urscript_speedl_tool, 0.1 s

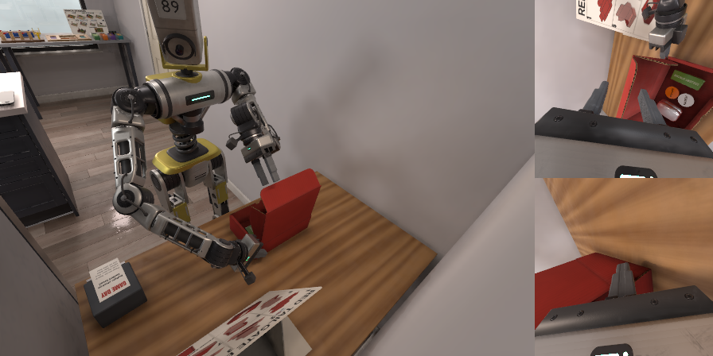R 43 716 506, 60 64 48, -50 77 -40, 0. L 44 455 580, 44 71 -55, -44 70 55, 54. Base. Camera 1567, 5 61 79, 100 -8 0

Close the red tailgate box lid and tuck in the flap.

speedl(in_tool([0.000, 0.000, 0.000, 0.00, 0.00, 0.00]), a=5) # right
rq_move(255) # right
speedl(in_tool([0.010, -0.045, -0.028, -0.51, 0.02, -0.01]), a=5) # left
rq_move(131) # left
set_base([0.000, 0.000, 0.00])
